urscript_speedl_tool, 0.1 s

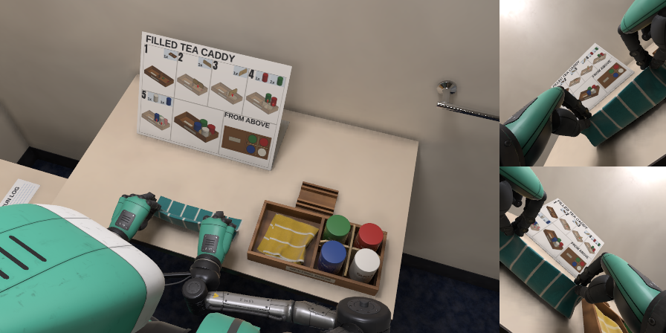R -78 993 515, 20 74 64, 8 -66 74, 0, tips 15 38 125, 24 49 125, 7 49 126, -10 43 56, -22 42 51. L -243 994 565, 20 75 64, -35 66 -66, 0, tips 15 -38 125, 24 -48 125, 6 -49 126, -10 -43 56, -22 -41 51. Base. Camera 1072, 0 82 57, 100 0 0

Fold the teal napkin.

speedl(in_tool([-0.007, 0.035, -0.032, 0.00, 0.00, 0.00]), a=5) # right
rq_move(255) # right
set_thumb([0.000, 0.000, 0.000]) # right
set_index([0.000, 0.000, 0.000]) # right
set_middle([0.000, 0.000, 0.000]) # right
set_ring([0.000, 0.000, 0.000]) # right
set_little([0.000, 0.000, 0.000]) # right
speedl(in_tool([-0.008, -0.034, -0.033, 0.00, 0.00, 0.00]), a=5) # left
rq_move(255) # left
set_thumb([0.000, 0.000, 0.000]) # left
set_index([0.000, 0.000, 0.000]) # left
set_middle([0.000, 0.000, 0.000]) # left
set_ring([0.000, 0.000, 0.000]) # left
set_little([0.000, 0.000, 0.000]) # left
set_base([0.000, 0.000, 0.00])
